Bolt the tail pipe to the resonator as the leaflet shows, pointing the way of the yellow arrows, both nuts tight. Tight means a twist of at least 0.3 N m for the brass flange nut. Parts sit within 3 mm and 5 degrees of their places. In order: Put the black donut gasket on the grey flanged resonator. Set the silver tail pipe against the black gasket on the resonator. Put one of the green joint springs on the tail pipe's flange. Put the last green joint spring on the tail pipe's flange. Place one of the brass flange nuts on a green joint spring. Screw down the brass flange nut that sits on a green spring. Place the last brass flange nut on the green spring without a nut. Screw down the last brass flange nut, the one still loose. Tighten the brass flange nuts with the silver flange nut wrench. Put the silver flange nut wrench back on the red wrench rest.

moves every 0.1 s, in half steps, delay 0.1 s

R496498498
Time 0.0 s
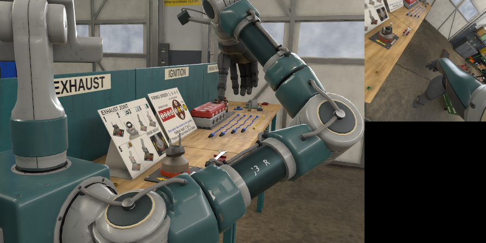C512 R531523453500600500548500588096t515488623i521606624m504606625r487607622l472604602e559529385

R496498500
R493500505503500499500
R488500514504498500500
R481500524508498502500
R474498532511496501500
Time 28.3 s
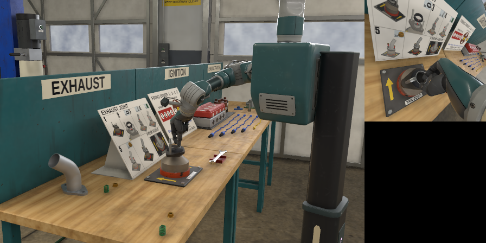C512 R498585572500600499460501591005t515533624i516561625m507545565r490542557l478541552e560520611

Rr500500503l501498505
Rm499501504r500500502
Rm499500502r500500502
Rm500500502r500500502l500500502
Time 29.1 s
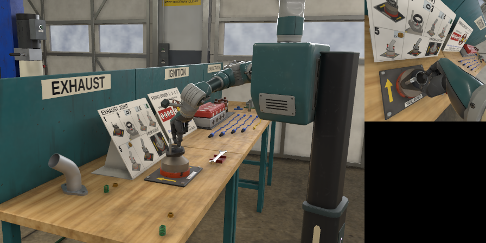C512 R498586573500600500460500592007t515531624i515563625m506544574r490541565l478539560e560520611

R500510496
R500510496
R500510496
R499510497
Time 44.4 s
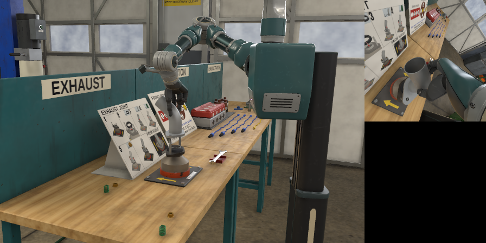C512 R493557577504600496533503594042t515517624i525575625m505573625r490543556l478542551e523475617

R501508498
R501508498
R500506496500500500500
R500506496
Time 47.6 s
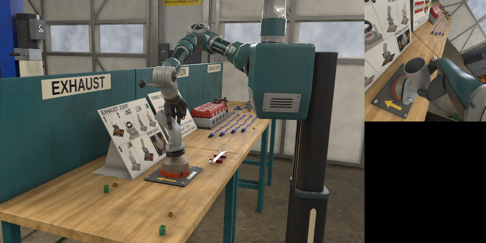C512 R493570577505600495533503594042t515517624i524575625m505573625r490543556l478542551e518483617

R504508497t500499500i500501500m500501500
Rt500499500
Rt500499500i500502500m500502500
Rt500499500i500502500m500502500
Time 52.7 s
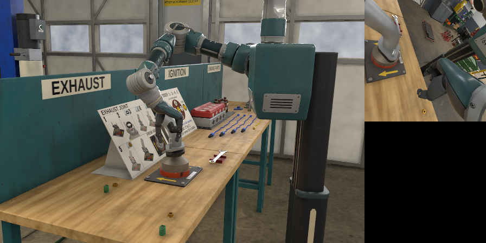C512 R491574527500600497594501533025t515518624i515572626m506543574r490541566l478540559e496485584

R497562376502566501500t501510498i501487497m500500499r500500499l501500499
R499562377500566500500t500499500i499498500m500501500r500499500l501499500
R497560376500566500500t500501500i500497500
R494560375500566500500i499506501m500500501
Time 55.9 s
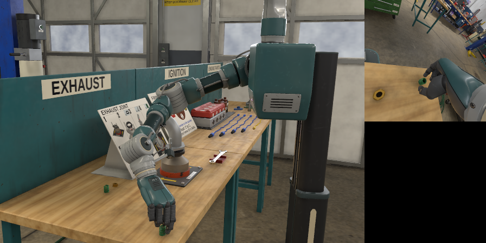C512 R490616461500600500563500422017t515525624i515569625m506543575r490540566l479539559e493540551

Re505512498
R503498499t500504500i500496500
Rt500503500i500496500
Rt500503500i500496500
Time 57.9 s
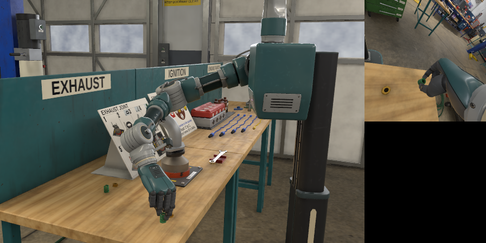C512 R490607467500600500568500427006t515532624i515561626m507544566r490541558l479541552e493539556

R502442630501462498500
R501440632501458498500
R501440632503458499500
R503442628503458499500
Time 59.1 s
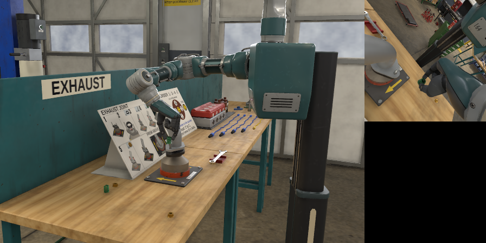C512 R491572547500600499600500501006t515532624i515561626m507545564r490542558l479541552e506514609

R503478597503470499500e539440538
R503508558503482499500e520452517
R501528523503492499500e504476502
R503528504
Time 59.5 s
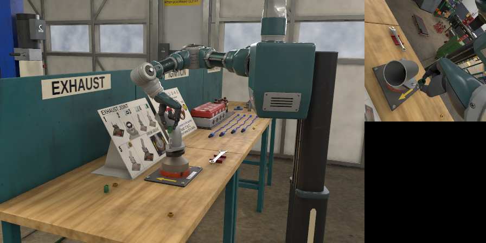C512 R491570564500600500598501518006t515532624i515561626m507545564r490542558l479541552e514503618

hold
hold
R504500497
hold
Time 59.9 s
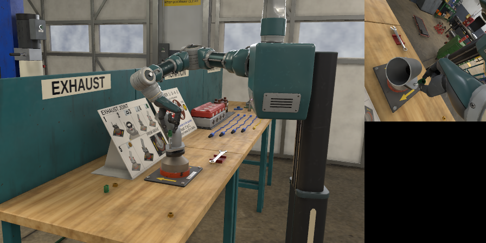C512 R491572565500600500598500519006t515532624i515561626m507545564r490542558l479541552e513504618

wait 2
R502498496
R503498495
R501498494
hold
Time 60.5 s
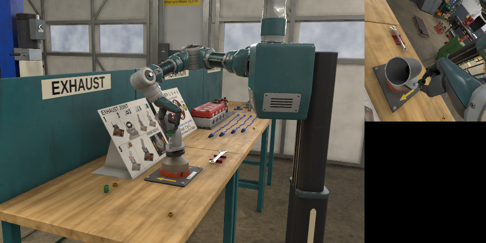C512 R491572564500600500598500519006t515532624i515561626m507545564r490542558l479541552e513504617

hold
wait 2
R505502496505500503500
R505506494510500503500
R505510494510500503500
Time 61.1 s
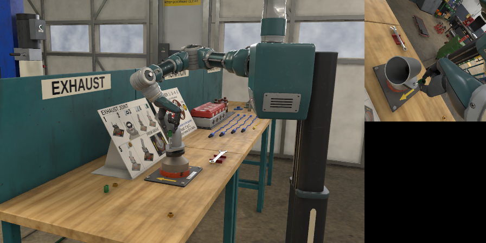C512 R491573564500600501598500518006t515532624i515561626m507545564r490542558l479541552e513504617

R503512495506500501500
R504512497
R504512497
hold
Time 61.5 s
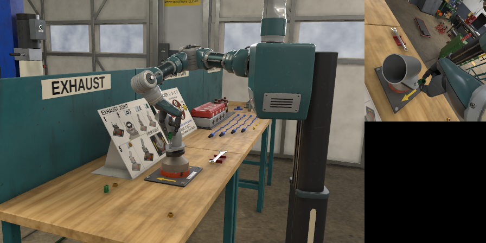C512 R491575564499600506598500519006t515532624i515561626m507545564r490542558l479541552e511505615

hold
hold
R501516498
R501532498
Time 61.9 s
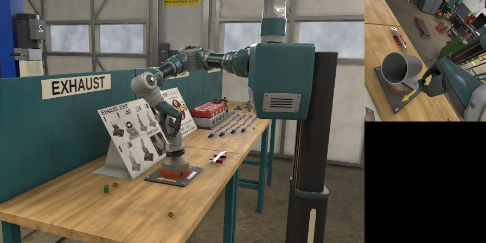C512 R492576564499600506598500519006t515532624i515561626m507545564r490542558l479541552e511505615

R503542499t499507498
R504536497
R504524497
hold
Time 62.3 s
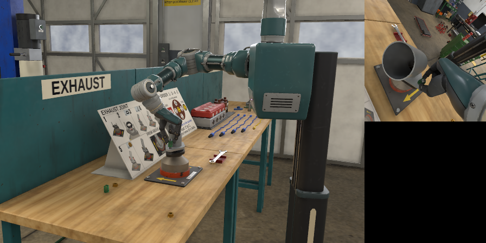C512 R491583564499600506598500519006t515532624i515561626m507545564r490542558l479541552e510509615

hold
hold
Rt500504499i501496499
R504500497t500501500i500501500
Rt500499500
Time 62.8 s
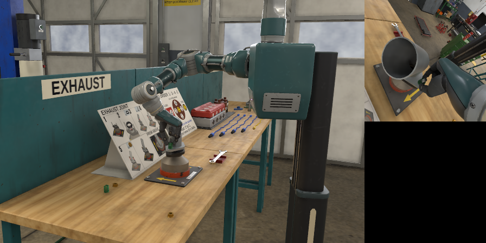C512 R492584564499600506598500519007t515531624i516561626m507545564r490542558l479541552e510509615

Rt500498500i500502500
Rt500498500i500502500
Rt500497500i499503500
Rt500495500i499506500m500500502r500500502l500499502
Rt500497500l500500503
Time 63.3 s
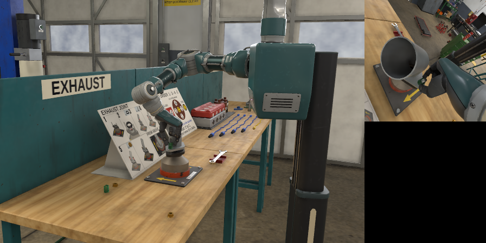C512 R492584564499600506598500519011t515528624i516563626m507545564r490542558l479541552e510509615

Rm500498505r500499506l500499503
Rm500499504
Rr500499505l500500502
Rm500500502l500500502
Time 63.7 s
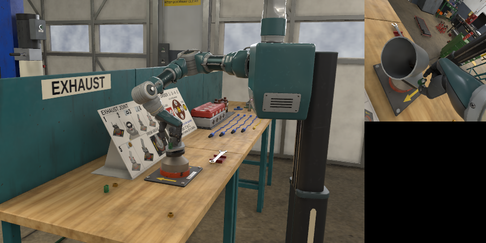C512 R492584564499600506598500519016t515525624i515569626m507543569r490541563l479540556e510509615

Rm500500502
Rm500500502r500500501l500500502
Rm500500502
Rm500500502
Rm500500502
R502494496t500499500m499500502
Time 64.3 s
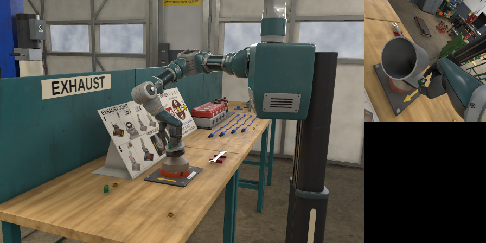C512 R492584564499600506598500519016t515525624i515569626m507543572r490540566l478540559e510509615

R502474496500498500500l501499501
R501452489500494500500
R494446465500478500500m500501501
R485454438500460500500e455460444
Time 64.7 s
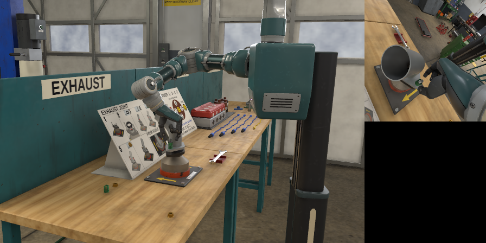C512 R492578563498600506598500521017t515524624i515569626m506543574r490540566l479539559e510507615

R478470418500446500500e437452413
R475482414500440500500e439444398
R472494420498438499500e448462401
R466500428498440499500e458468403
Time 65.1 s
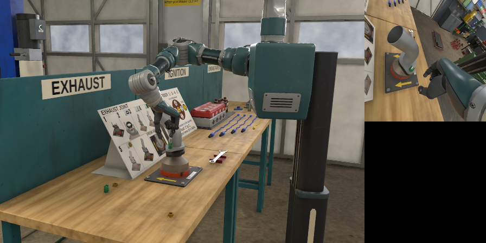C512 R487573547497600505583500556017t515524624i515569626m506544574r490540566l479539560e500498599

R460508434498440499500e466474405
R454514437500438500500
R450518440500438500500
R446522444498438499500
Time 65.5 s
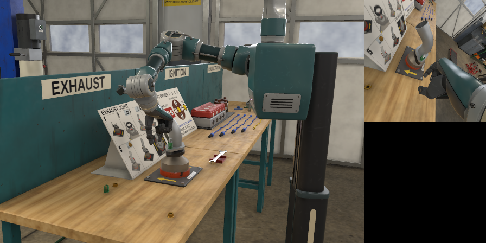C512 R478575534497600502552500586017t515524624i515569626m506544574r490540566l479539560e492493580

R442526447498438499500
R441528449500438500500
R440530450500438500500
R438532451500438500500
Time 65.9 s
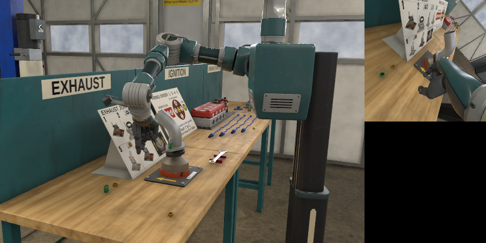C512 R466580523498600501511500599017t515524624i515569626m506544574r490540566l479539560e489496567

R435534457500440500500
R433534456499440502500e495528470
R435534457499438502500e495550488
R436536458500438500500e496562498
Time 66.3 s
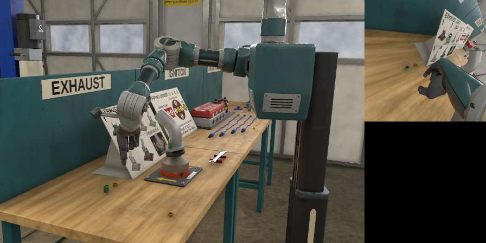C512 R452587514498600500469500595017t515524624i515569626m506544574r490540566l479539560e488500559

R436538459500438500500
R434536458499438502500
R435536457499438502500
R438538458500438500500
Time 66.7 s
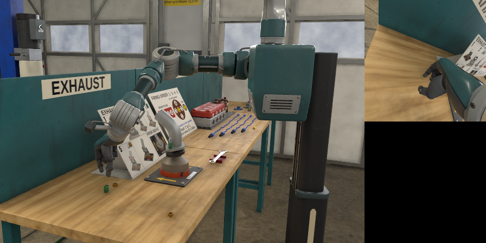C512 R439594506500600500431500573017t515524624i515569626m506544574r490540566l479539560e487509556

R439538457500438500500e510618519
R436536458499438502500e517634527
R438540472499444502500e519608510
R441528467498446504500e515560488
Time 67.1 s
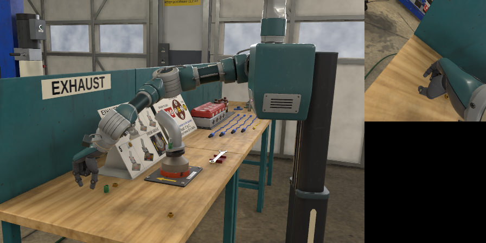C512 R426602497501600501407500537017t515524624i515569626m506544574r490540566l479539560e489526557

R457524470499458502500e514548482
R470518480499470502500e512536486
R484510492e508522493
hold
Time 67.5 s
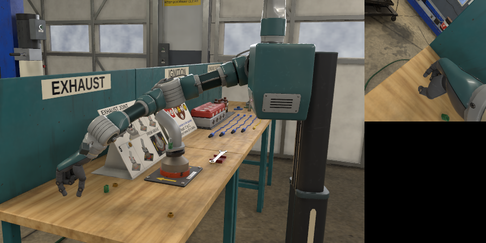C512 R418606492501600501401500512017t515524624i515569626m506544574r490540566l479539560e492535553

R501500503497500501500
hold
hold
B498500496
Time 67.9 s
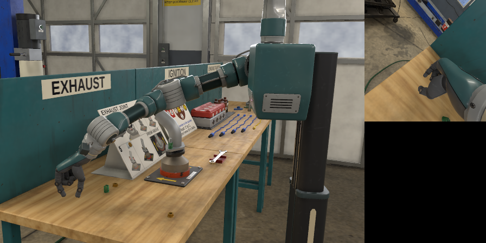C512 R418606492500600500400500510017t515524624i515569626m506544574r490540566l479539560e492537554

B491501482
R503498499 B481503463
B473504446
B468505437
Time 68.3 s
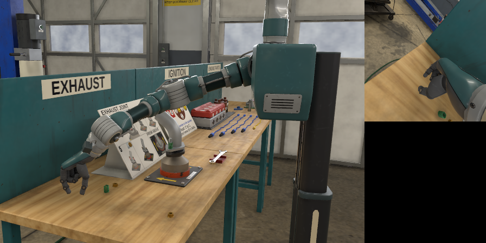C512 R420607501500600500401500516017t515524624i515569626m506544574r490540566l479539560e497537557

B467505435
B469505440
B476504452
B485502470
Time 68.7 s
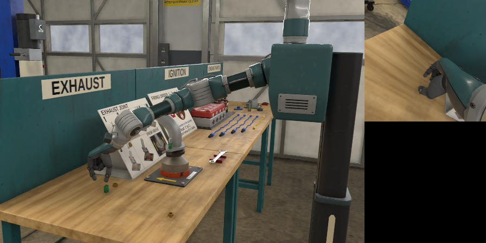C512 R434606526500600500406500533017t515524624i515569626m506544574r490540566l479539560e519537568

hold
hold
hold
hold
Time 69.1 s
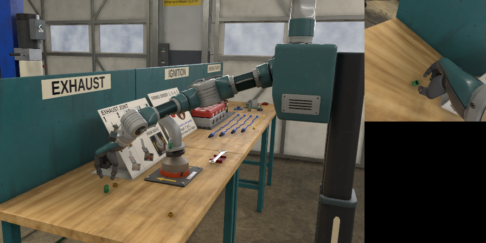C512 R437607531500600500407500537017t515524624i515569626m506544574r490540566l479539560e525537570

hold
hold
hold
hold
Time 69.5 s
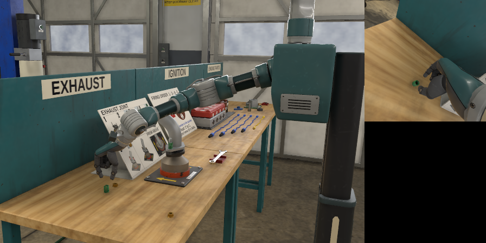C512 R437606531500600500407500537017t515524624i515569626m506544574r490540566l479539560e525537571

hold
hold
R505498496
R505498494
R505498496
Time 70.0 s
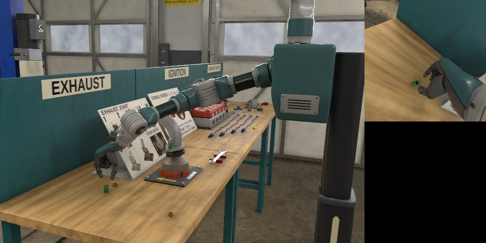C512 R437606531500600500407500537017t515524624i515569626m506544574r490540566l479539560e525537571

hold
R503498499
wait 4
R503498499
hold
hold
R500520496502498501500
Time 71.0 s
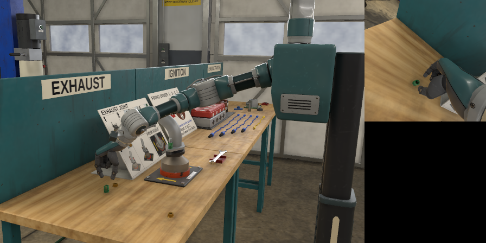C512 R437606530500600500407500537017t515524624i515569626m506544574r490540566l479539560e525537571

R498542495
R499550493
R502538496499500502500
R503522499
